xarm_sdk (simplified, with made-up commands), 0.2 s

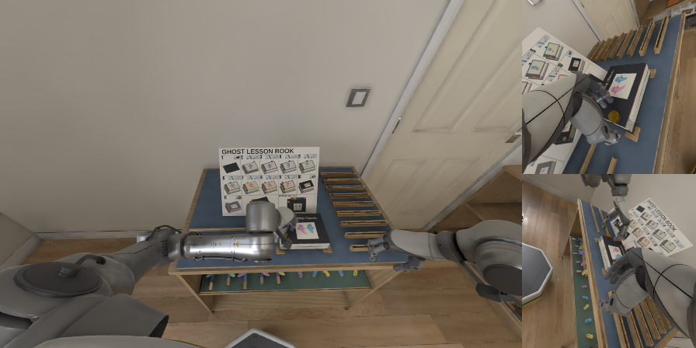R 443 -256 938, 0 0 -100, 29 96 0, 41, tips 14 22 134, 26 79 135, 7 79 135, -11 44 71. L 475 46 882, -1 -1 -100, -92 39 0, 58, tips 12 -13 134, 25 -88 136, 6 -85 135, -11 -43 71. Base. Head 18 41. Camera 134 24 1464, 71 23 -66, 31 -95 0
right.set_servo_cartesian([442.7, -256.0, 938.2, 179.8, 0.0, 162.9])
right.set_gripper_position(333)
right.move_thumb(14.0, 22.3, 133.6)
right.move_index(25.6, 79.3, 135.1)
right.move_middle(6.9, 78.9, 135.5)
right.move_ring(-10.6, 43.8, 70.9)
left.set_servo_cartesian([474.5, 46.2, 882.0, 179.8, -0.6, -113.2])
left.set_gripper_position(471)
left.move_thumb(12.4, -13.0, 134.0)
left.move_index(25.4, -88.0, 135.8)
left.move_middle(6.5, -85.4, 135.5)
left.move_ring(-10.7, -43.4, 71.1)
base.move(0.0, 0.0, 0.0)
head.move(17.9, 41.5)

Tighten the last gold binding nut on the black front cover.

right.set_servo_cartesian([442.7, -255.8, 938.3, 179.8, 0.0, 162.9])
right.set_gripper_position(332)
right.move_thumb(14.2, 22.5, 133.6)
right.move_index(25.6, 78.9, 135.1)
right.move_ring(-10.6, 43.8, 70.6)
left.set_servo_cartesian([474.4, 46.1, 879.2, 179.9, 0.1, -105.2])
left.set_gripper_position(338)
left.move_thumb(14.4, -23.0, 134.0)
left.move_index(25.4, -78.0, 135.8)
left.move_middle(6.5, -80.4, 135.5)
left.move_ring(-10.8, -43.3, 70.7)
